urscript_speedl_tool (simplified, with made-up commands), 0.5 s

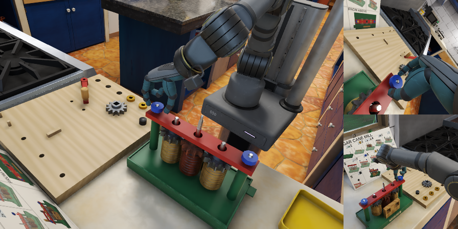R 3 306 428, 0 100 0, -87 0 49, 22, tips 13 15 104, 13 63 106, 6 37 62. Base. Camera 471, 7 61 79, 99 -11 0

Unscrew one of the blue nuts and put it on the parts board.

speedl(in_tool([-0.001, 0.000, 0.000, -0.01, -0.01, 0.06]), a=5)
rq_move(185)
set_thumb([0.000, 0.000, 0.000])
set_index([0.000, 0.000, 0.000])
set_middle([0.000, 0.000, 0.000])
set_base([0.000, 0.000, 0.000])
